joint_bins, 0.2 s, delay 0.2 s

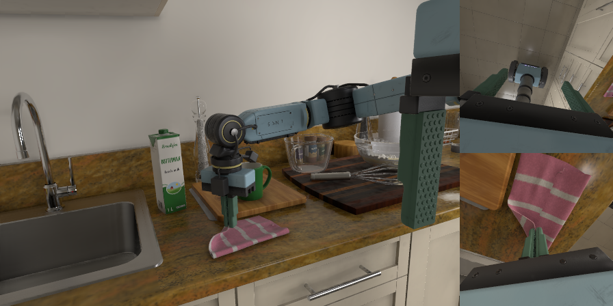R joints 53 68 -55 77 -103 87 -34, 442 -531 45, 0 0 -100, -63 77 0, 2. L joints 104 6 -88 73 102 -97 68, 470 -18 258, 0 0 -100, 0 -100 0, 110. Torso joints 357. Camera 645 46 343, -34 -91 -22, -93 36 -6

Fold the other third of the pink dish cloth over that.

126 126 128 139 127 130 168 0 128 128 128 128 128 128 128 255 128
